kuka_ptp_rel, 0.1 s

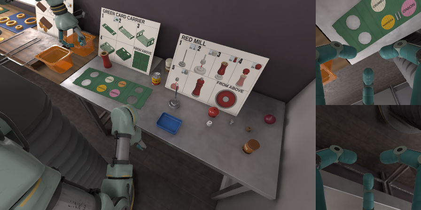R joints -3 22 -21 117 68 -132 -12, 300 -215 -6, 0 0 -100, 0 100 0, 40, tips 0 -28 133, 24 14 132, -24 14 132. L joints 77 45 -81 92 -126 102 -75, 532 247 233, 0 -13 -99, 2 -99 13, 40, tips 0 28 133, 24 -14 132, -24 -14 132. Torso joints 496. Base. Camera 114 -450 682, 52 29 -81, 49 -87 0

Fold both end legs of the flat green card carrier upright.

R: PTP_REL {A1 0.02, A2 0.07, A3 0.07, A4 -0.11, A5 0.02, A6 0.17, A7 -0.18}
R: GRIP(40.1)
L: PTP_REL {A1 0.04, A2 -0.16, A3 -0.05, A4 -0.10, A5 -0.04, A6 0.06, A7 0.04}
L: GRIP(40.0)
SET_base({forward -2.4, left 15.6, turn_left 0.90})
